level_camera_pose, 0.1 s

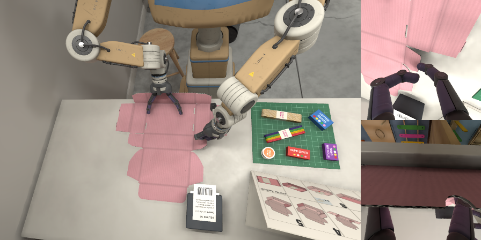R -185 758 320, -4 82 -58, 100 0 -8, 126, tips 0 -75 146, 0 74 146. L 6 718 180, -25 97 -5, 95 26 18, 0, tips 0 -1 146, 0 -11 108. Base. Camera 1573, -14 93 34, 99 15 0
R454690330496582442600500492126t500500500i500500500 L501679295475597495595526518000t500500500i500500500 B500500500

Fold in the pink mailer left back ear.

R454691330496582443600500493118t500509504i500492504 L503682294472596494594529519000t500499499i500500501
